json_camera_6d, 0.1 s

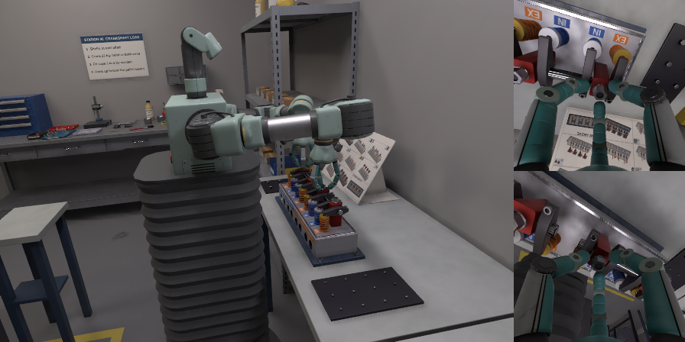R 233 48 1141, 6 94 33, 20 32 -93, 31, tips 0 -24 146, 21 12 147, -20 11 147. L 191 -26 1346, 6 94 34, -81 -15 56, 31, tips 0 23 147, 21 -12 147, -21 -12 147. Base. Camera 625, -6 -94 -34
{"right": {"position": [0.233, 0.048, 1.141], "rotation": [0.978, -0.122, 0.172, 0.202, 0.317, -0.927], "gripper": 0.031, "thumb": [0.000, -0.024, 0.146], "index": [0.021, 0.012, 0.147], "middle": [-0.020, 0.011, 0.147]}, "left": {"position": [0.191, -0.026, 1.346], "rotation": [-0.580, 0.308, -0.754, -0.812, -0.150, 0.564], "gripper": 0.031, "thumb": [0.000, 0.023, 0.147], "index": [0.021, -0.012, 0.147], "middle": [-0.021, -0.012, 0.147]}, "base": [0.000, 0.000, 0.000]}

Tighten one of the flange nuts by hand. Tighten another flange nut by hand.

{"right": {"position": [0.233, 0.048, 1.141], "rotation": [0.705, -0.277, 0.653, 0.707, 0.196, -0.679], "gripper": 0.031, "thumb": [0.000, -0.023, 0.146], "index": [0.021, 0.012, 0.147], "middle": [-0.020, 0.011, 0.147]}, "left": {"position": [0.192, -0.024, 1.347], "rotation": [-0.573, 0.308, -0.759, -0.817, -0.148, 0.557], "gripper": 0.032, "thumb": [0.000, 0.024, 0.147], "index": [0.020, -0.012, 0.147], "middle": [-0.021, -0.012, 0.146]}, "base": [0.000, 0.000, 0.000]}
